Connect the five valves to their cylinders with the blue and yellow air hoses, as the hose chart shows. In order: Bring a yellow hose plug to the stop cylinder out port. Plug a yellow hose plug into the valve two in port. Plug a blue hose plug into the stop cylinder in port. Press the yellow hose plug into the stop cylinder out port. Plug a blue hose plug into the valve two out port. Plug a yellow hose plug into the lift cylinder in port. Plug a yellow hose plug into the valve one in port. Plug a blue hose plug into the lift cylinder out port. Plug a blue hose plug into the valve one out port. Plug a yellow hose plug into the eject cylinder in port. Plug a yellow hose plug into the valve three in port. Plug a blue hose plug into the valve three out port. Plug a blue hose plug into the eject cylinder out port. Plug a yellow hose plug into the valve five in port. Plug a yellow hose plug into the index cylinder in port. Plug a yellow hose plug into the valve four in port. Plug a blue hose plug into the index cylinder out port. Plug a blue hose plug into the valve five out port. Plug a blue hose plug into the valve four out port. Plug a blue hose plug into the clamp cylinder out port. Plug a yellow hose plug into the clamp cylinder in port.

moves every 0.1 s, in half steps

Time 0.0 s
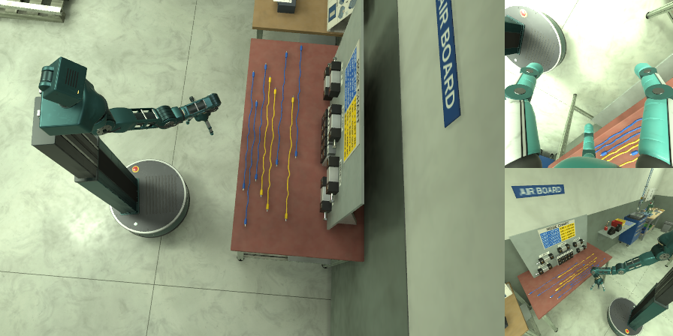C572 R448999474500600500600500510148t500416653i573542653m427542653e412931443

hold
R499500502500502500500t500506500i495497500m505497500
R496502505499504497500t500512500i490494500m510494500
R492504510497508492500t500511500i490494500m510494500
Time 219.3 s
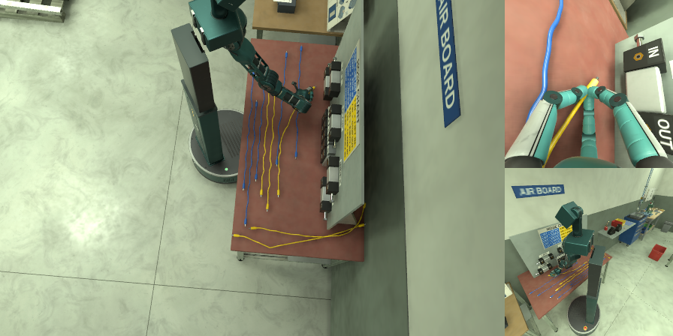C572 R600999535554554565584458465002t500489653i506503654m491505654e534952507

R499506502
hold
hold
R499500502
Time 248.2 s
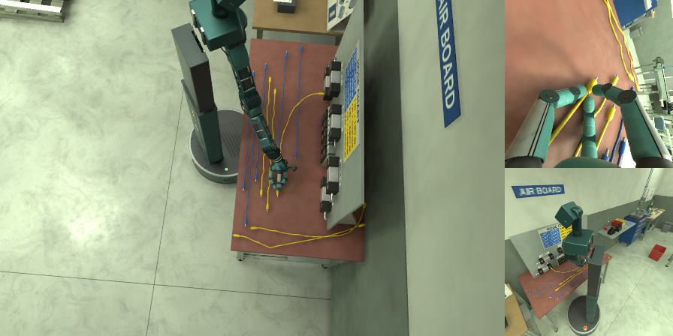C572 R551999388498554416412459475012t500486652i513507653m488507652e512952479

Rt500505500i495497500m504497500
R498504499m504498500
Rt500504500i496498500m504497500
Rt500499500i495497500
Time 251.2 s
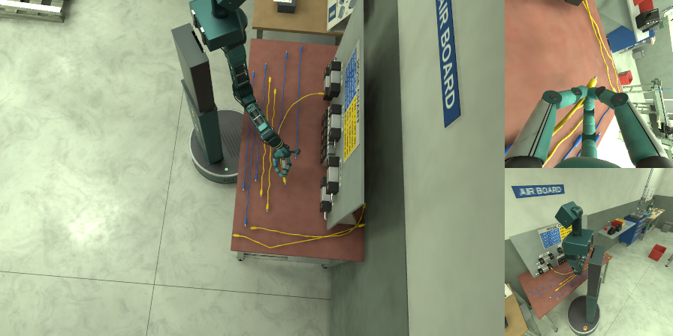C572 R557999400517554418420458456001t500489653i504502652m491505653e502962497

R523458546498468499500
R525460546496466499500
R527464547496464499500
R528470550496464499500
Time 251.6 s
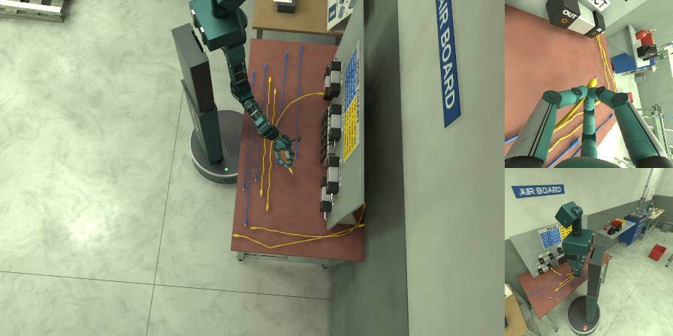C572 R563995411537552423433458439001t500489653i504502652m491505653e499963502

R530474550496464499500
R529482552498464499500
R527488551498466499500
R524496554498466499500
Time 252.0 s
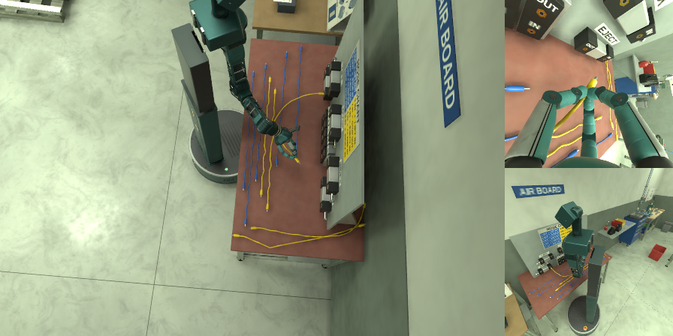C572 R569992421554551433448457426001t500489653i504502652m491505653e497964505

R523502556499466497500
R522508558499464497500
R524510559498462499500
R525512561500462500500
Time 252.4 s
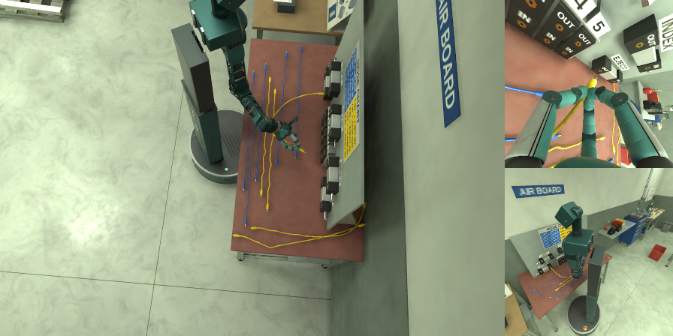C572 R575993435572549451471456415001t500489653i504502652m491505653e496964507

R528514565500462500500
R529520563501464498500
R529524563500466500500
R528524560500470500500
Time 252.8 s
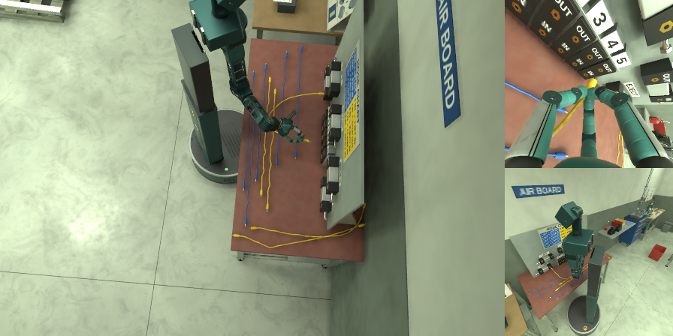C572 R580997448581549468491456411001t500489653i504502652m491505653e497964507

R527526558500472500500
R524528554502478501500
R523530552502482501500
R524536554501486498500
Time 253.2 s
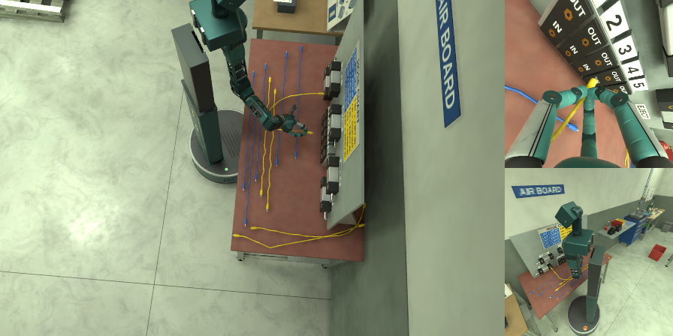C572 R586999461586549483507457410001t500489653i504502652m491505653e498964508

R524544554501488498500
R524552553500488500500
R527556545500490500500
R526552532500494500500
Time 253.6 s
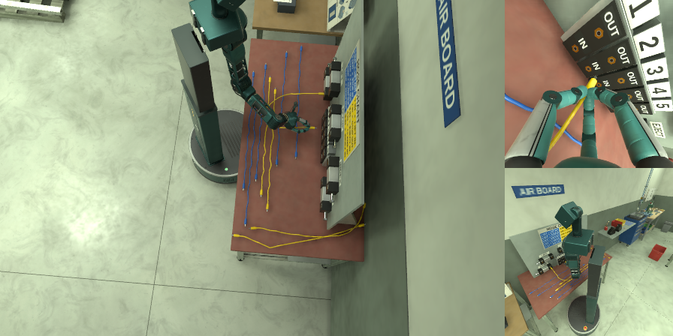C572 R592999472587548490514456411001t500489653i504502652m491505653e499964509

R521544519
R516534508500498500500
R512524503
R509514499
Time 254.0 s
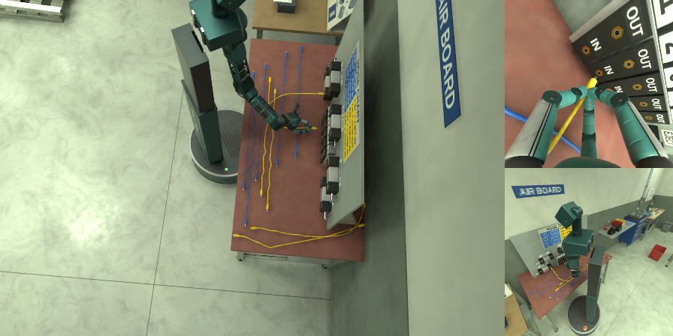C572 R595999474587548491514456411001t500489653i504502652m491505653e503963507

R507506498
hold
R500502500
hold
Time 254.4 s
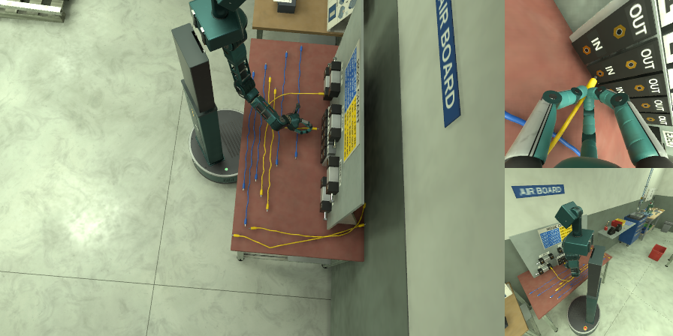C572 R596999474587548491515456411001t500489653i504502652m491505653e504963506

hold
R506498496
R513496494
R516496493
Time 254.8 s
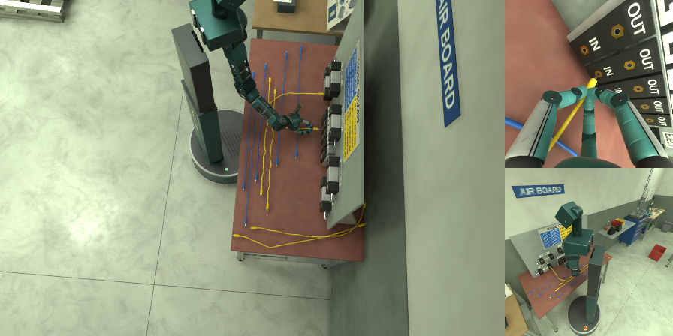C572 R598999473587548491514456411001t500489653i504502652m491505653e505963505

R514498492
R510500495
R507498498
R506500500
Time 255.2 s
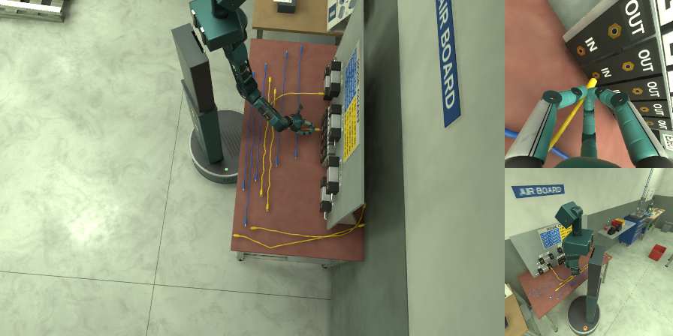C572 R600999472587548491515456411001t500489653i504502652m491505653e507962504

R506500500
R509500499
R509500499
R509500499
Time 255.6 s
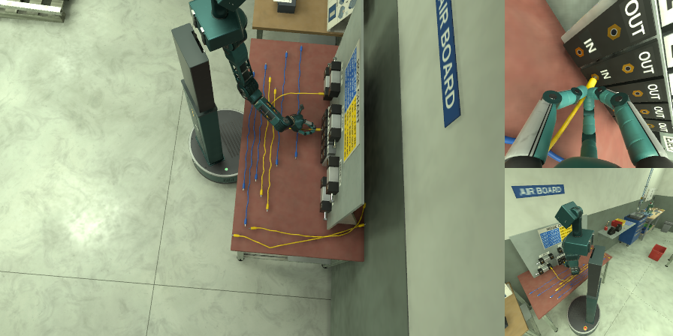C572 R601999472587548491515456411001t500489653i504502652m491505653e508962503

R509498499
R509498499
R512498498
hold
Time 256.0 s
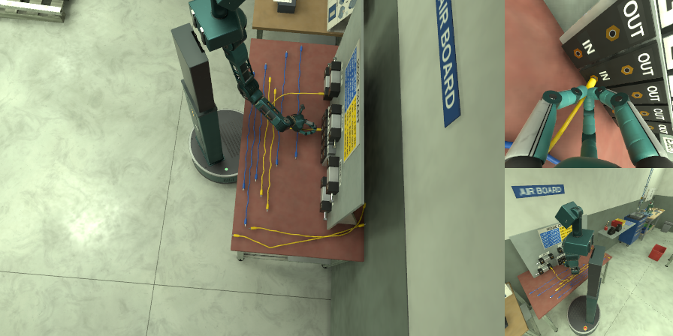C572 R602999472587548491515457411001t500489653i504502652m491505653e509961502

hold
hold
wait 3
R507500498
R513500499
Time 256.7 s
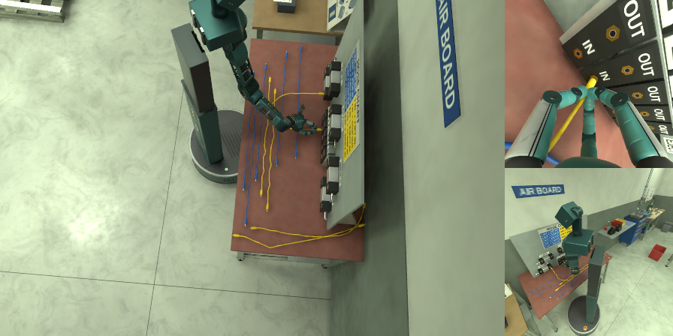C572 R602999472587548491515457411001t500489653i504502652m491505653e509961502

R516498498
R516498498
R518500498
R519498497
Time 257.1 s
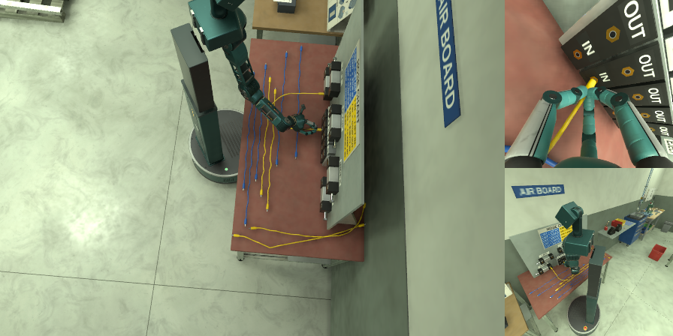C572 R603999472587548491515457411000t500489652i504502652m491505653e510961502

R519498497
R519500497
R520500497
R521498495
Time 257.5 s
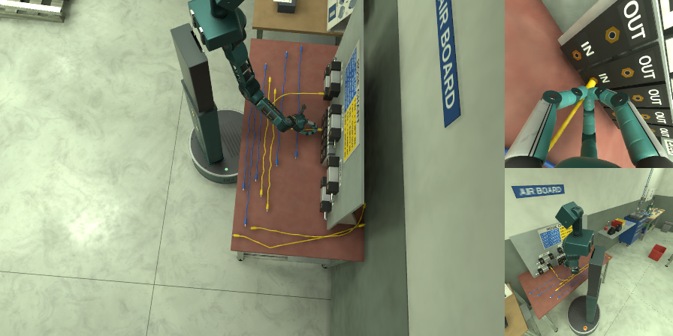C572 R604999472587549491515457411000t500490652i504502652m491505653e511961501

hold
R523500496
hold
hold
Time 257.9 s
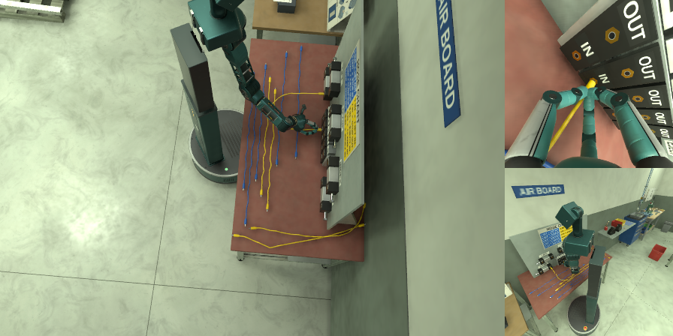C572 R604999472587549491515457411000t500490652i504502652m491505653e511960501

R523500496
hold
hold
R523500496
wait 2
R521500495
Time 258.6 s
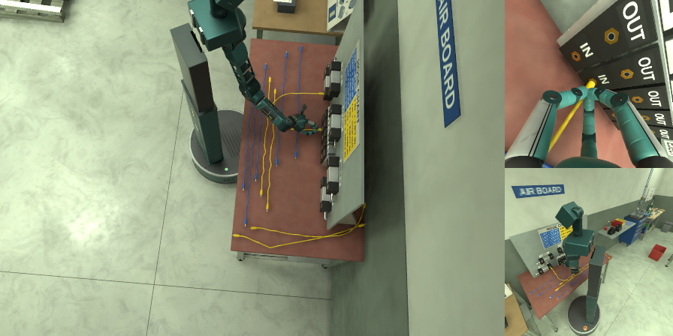C572 R604999472587549491515457411000t500490652i503502651m491505653e511960501

hold
R523498496
R523496496
hold
Rt500506497i494496496m512493494
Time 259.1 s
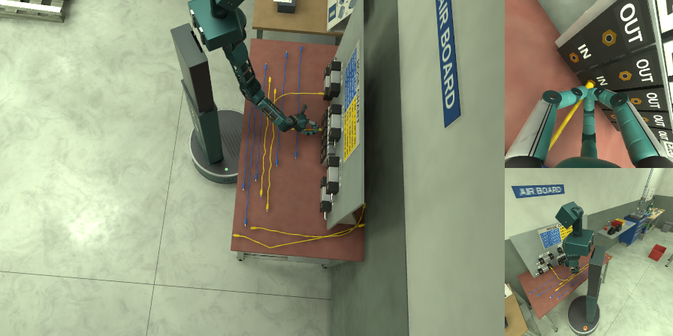C572 R605999472587549491515457411000t500490652i503502651m490506654e512960501

Rt500507497i493496496m513493493
Rt500508496i492495495m514492492
Rt500509496i491495494m515491491
Rt500510496i490494494m516491491
Rt500511495i489494493m517490490
Rt500512494i488493492m518490489
Ri487493491m519489488
Rt500513493i487492490m520488487
Rt500514492i486492489m521488486
R519500497t500515492i485491488m522487485
R520498497i484491488m523487484
Rt500516491i484490487m524486483
Rt500517490i483490486m525485482
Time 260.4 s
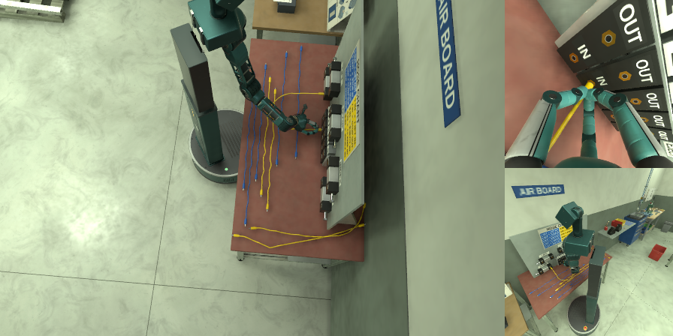C572 R605999472587549491515457411000t500490652i501501650m490506653e512960501

Rt500518490i482489485m526485481
Rt500519489i481489484m527484480
hold
Rt500520488i479488482m529483478
hold
hold
R521500495
R523500496
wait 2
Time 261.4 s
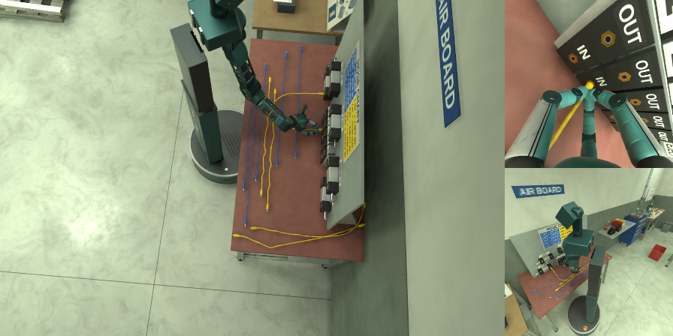C572 R606999472587549491515457411000t500490652i501500650m490506654e512960501

hold
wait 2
R521502495
R523502496
hold
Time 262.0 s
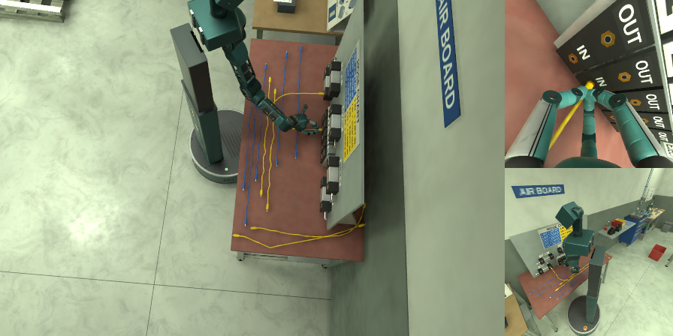C572 R606999472587549491515457411000t500490652i500500650m490506654e512960500

hold
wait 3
R526502495
R526504495
hold
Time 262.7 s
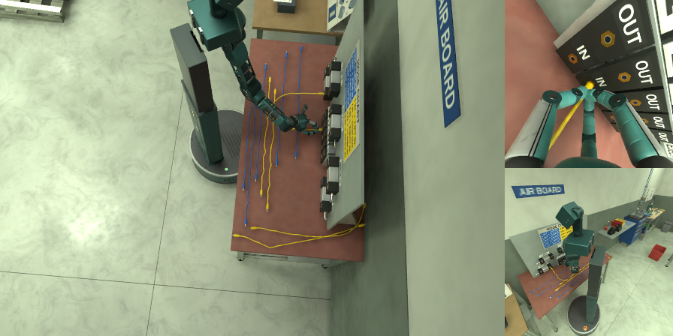C572 R606999472587549491515457411000t500490652i500500650m490506654e513960500

R526504495
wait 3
R527504496
R530504495
hold
hold
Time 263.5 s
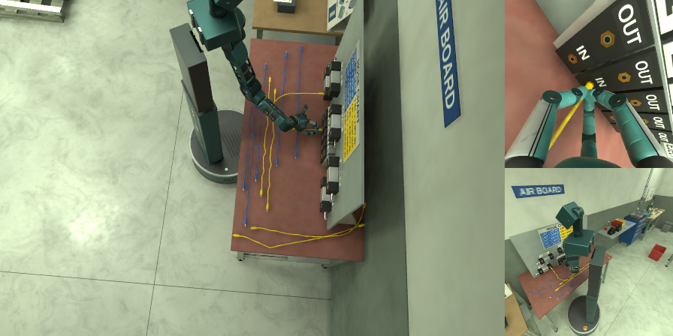C572 R606999472587549491515457411000t500490652i500500649m490506654e513960500

hold
hold
hold
hold
hold
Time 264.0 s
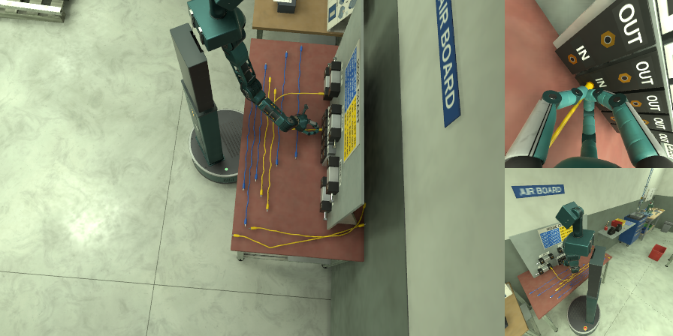C572 R606999472587549491515457411000t500490652i500500649m490506654e513960500

hold
R519502497
R512502498
R503500497
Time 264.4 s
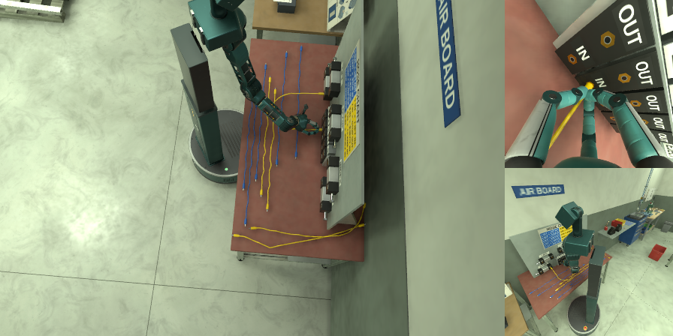C572 R606999472587548491515457411000t500490652i500500649m490506654e512960500

R496500499
R491500501
R487502501
R484502502
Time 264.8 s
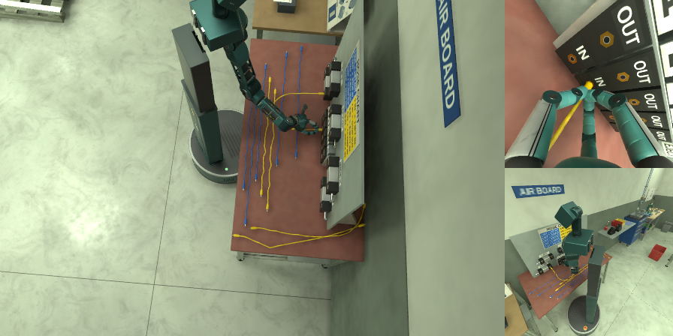C572 R606999472587548491514456411000t500490652i499500649m490506654e511961501

R484502502
Rt500520488
Rt500518490i482490486m526485481
R500502500t500520488i480488483m528484478
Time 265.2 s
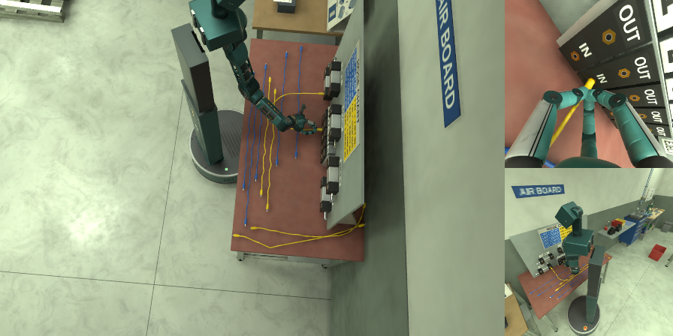C572 R604999472587548491514456411000t500491651i500500649m492505653e509961502

R502500501
hold
hold
hold
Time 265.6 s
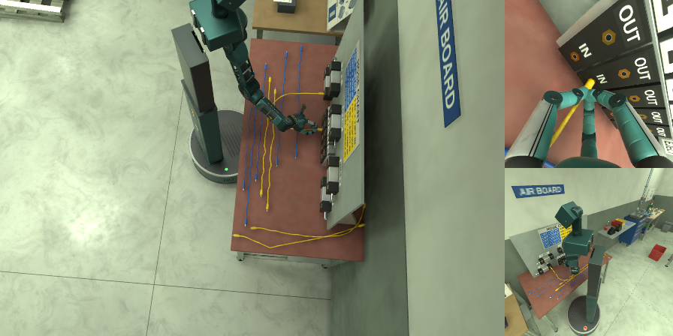C572 R604999472587548491514456411000t500491651i500500649m492505653e509961502

hold
Rt500519489i481489484m527484479
Rt500511493i490494491m518490486
R498500499t500499499i505503500m503498496
Rt500493501i513508503m495503499
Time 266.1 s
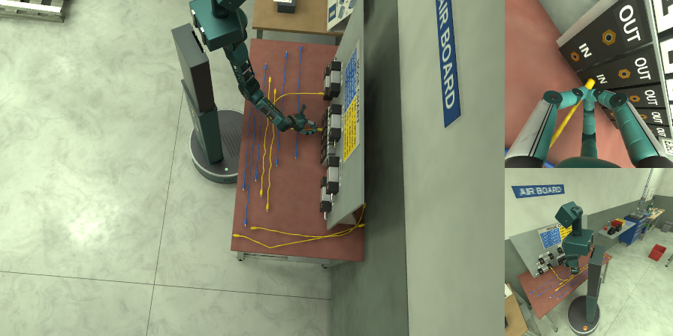C572 R604999472587548491515456411000t500491652i501500649m491505653e509961502

Rt500493501i513508504m495503500
hold
hold
hold
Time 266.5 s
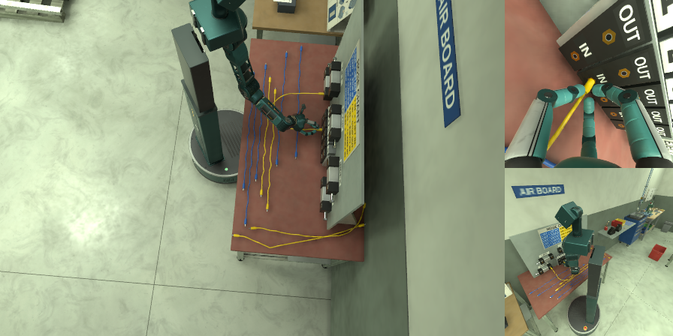C572 R604999472587548491515456411015t500484652i514508653m487508653e509961502

hold
R497496501
R491488501
R480476503
R471466502
